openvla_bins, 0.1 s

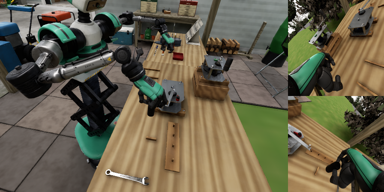R 29 40 555, -6 78 62, 95 24 -22, 13, tips 18 27 107, 17 65 108, 7 45 62, -10 42 56, -22 42 51. L 173 -336 1118, -5 78 62, -72 -46 52, 21, tips 17 -22 107, 17 -72 108, 6 -44 74, -10 -40 66, -22 -39 59. Base. Camera 1447, 5 -78 -62

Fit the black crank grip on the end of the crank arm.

135 120 133 128 127 127 0 128 128 128 128 128 128 128 128 128 128 128 128 128 128 128 128 128 128 128 128 128 55 128 128 128 128 128 128 128 128 128 128 128 128 128 128 128 128 128 128
